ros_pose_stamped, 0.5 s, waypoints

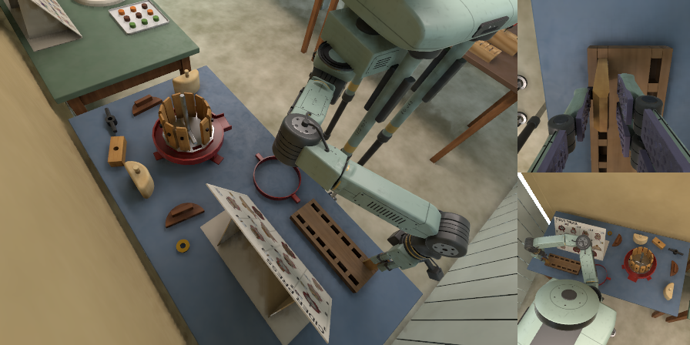R 345 529 124, -1 0 -100, 99 17 -1, 23. Base. Camera 804 453 840, -33 -39 -86, -87 47 12
pose: {position: {x: 0.3455, y: 0.5289, z: 0.1240}, orientation: {x: -0.645, y: -0.764, z: 0.002, w: 0.002}}
gripper: {position: 0.0230}
base: {forward: 0.0000, left: 0.0000, turn_left: 0.000}

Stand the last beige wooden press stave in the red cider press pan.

pose: {position: {x: 0.3453, y: 0.5289, z: 0.1241}, orientation: {x: -0.644, y: -0.765, z: 0.002, w: 0.002}}
gripper: {position: 0.0003}
base: {forward: 0.0001, left: 0.0000, turn_left: 0.000}
